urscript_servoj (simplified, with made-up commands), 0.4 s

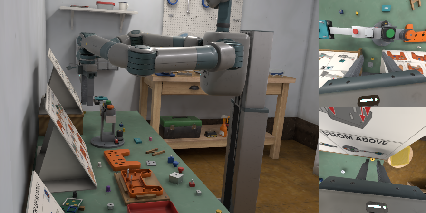R joints 96 28 -116 64 105 -71 20, 756 -265 73, 0 0 -100, 21 -98 0, 30. L joints 86 32 -79 86 86 -98 78, 679 187 177, 0 0 -100, -41 91 0, 71. Torso joints 676. Base. Camera 491 1651 503, -9 -97 -22, -100 8 6
right: servoj([1.6671, 0.4829, -2.0253, 1.1178, 1.8346, -1.2412, 0.3577])
right: rq_move(195)
left: servoj([1.5027, 0.5554, -1.3806, 1.5071, 1.5012, -1.7169, 1.3618])
left: rq_move(114)
set_torso([0.676])
set_base([0.000, 0.000, 0.0000])

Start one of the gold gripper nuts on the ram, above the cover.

right: servoj([1.6663, 0.4829, -2.0255, 1.1176, 1.8344, -1.2404, 0.3576])
left: servoj([1.4163, 0.4871, -1.4047, 1.2488, 1.4084, -1.6097, 1.7185])
set_base([0.000, 0.000, -0.0003])
